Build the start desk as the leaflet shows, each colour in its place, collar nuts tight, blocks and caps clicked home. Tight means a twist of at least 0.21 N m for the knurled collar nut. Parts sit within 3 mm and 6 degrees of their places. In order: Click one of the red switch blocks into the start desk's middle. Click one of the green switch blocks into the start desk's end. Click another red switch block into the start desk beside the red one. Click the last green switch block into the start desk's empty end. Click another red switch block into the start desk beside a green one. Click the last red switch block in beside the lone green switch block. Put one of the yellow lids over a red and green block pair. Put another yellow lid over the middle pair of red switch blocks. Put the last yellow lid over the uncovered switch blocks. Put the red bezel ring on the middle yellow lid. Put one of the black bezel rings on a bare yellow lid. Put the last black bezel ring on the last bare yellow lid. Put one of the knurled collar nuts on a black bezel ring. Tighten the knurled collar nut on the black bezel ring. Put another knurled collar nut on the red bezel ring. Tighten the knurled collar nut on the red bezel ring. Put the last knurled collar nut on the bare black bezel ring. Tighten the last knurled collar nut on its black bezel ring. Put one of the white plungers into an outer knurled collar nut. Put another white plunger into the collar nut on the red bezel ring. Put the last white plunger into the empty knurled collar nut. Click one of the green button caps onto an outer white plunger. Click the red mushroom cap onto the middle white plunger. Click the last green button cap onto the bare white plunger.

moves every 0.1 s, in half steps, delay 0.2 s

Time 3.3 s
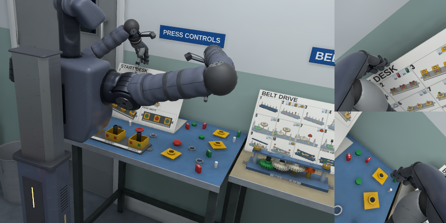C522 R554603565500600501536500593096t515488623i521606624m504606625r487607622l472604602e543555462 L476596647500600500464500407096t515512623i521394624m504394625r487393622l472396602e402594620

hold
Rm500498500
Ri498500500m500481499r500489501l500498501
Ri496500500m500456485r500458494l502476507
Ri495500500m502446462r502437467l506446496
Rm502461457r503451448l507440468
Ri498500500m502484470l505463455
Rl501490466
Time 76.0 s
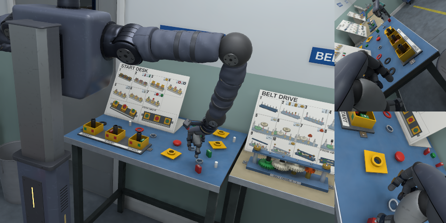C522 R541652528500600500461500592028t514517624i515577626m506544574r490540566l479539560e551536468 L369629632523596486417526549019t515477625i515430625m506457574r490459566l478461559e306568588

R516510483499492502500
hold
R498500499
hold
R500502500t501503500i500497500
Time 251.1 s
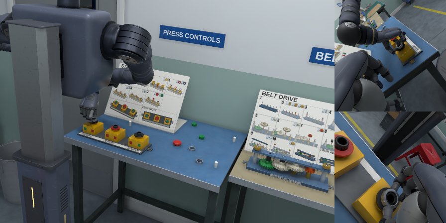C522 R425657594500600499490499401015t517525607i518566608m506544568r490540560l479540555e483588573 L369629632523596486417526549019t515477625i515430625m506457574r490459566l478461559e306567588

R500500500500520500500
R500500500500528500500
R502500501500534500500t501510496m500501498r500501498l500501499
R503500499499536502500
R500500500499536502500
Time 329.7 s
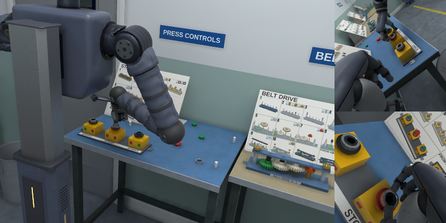C522 R455656580499600499501501600016t516525607i517567608m507545563r490543556l478542551e513619501 L369629632523596486417526549019t515477625i515430625m506457574r490459566l478461559e306567588

R500504500498548499500e440518498
R502504501498548499500
R503502499501548498500
R500502500501540498500
R500502500498528499500
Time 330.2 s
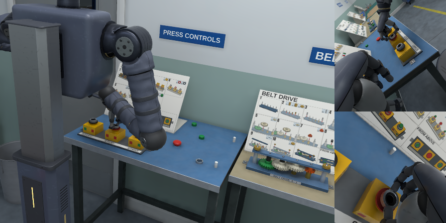C522 R454656580498600499544502590016t516525607i517567608m507545563r490543556l478542551e497624499 L369629632523596486417526549019t515477625i515430625m506457574r490459566l478461559e306567588

R502502501500514500500
R502502501500506500500
hold
hold
Rt501505498i501495498
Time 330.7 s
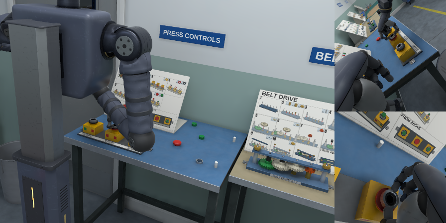C522 R454656580499600500563501578016t516525607i517567608m507545563r490543556l478542551e489626499 L369629632523596486417526549019t515477625i515430625m506457574r490459566l478461559e306567588

Rt500501500i500499500
Rt500498500i500501500
Rt500497500i500503500
Rt499495501i499504500
Rt499493501i499509500m500499503r500499502l500499501
Rt499493500m500499507r500498504l501498505
Rt500496499m500498507r500499503l500499504
Rt501499499m500500506r500499506l501498504
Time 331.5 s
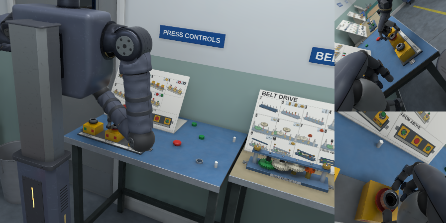C522 R455656580499600499563501578025t515519608i516573608m507545563r490543557l478542551e489626499 L369629632523596486417526549019t515477625i515430625m506457574r490459566l478461559e306567588

Rm500500505l500499504
R500500500500496500500r500499505l501499504
R500500500500488500500r500500502l500500503
R500500500500478500500r500500502
R500500500500468500500e544492503
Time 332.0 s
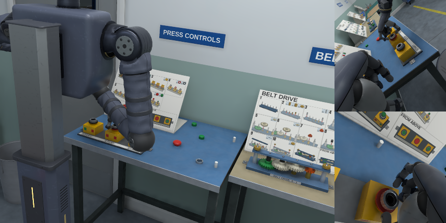C522 R455656580499600499562501578030t516516607i516578608m507543573r490540564l479539558e489626499 L369629632523596486417526549019t515477625i515430625m506457574r490459566l478461559e306567588

R502502501500458500500
R501500503500450500500
R499500502502446501500
R499500502502444501500e574472510
R500500500500442500500
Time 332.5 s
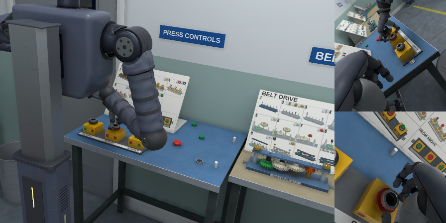C522 R455656580500600499533501595030t516516607i516578608m507544574r490540566l479539559e501623499 L369629632523596486417526549019t515477625i515430625m506457574r490459566l478461559e306567588

R502500501500442500500
R501500503501444503500
R499500502501444503500
R499500502500442500500
R499500502500442500500
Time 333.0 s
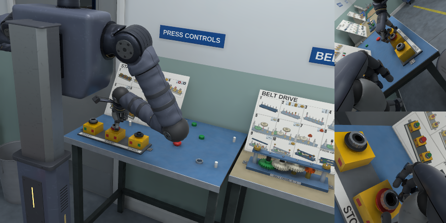C522 R455656581500600500479500598030t516516607i516578608m507544574r490540566l479539560e520615504 L369629632523596486417526549019t515477625i515430625m506457574r490459566l478461559e306567588

R500500500499444502500
R500500500499444502500
R499500502499442502500
R499500502499442502500
R500500500501444503500
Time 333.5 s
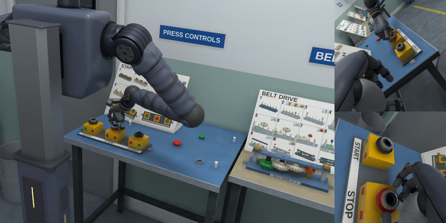C522 R454656581501600500431500573030t516516607i516578608m507544574r490540566l479539560e533604514 L369629632523596486417526549019t515477625i515430625m506457574r490459566l478461559e306567588

R500500500501444503500
R500500500500442500500
R497500501500442500500
R497500501500442500500
R498500499498444499500
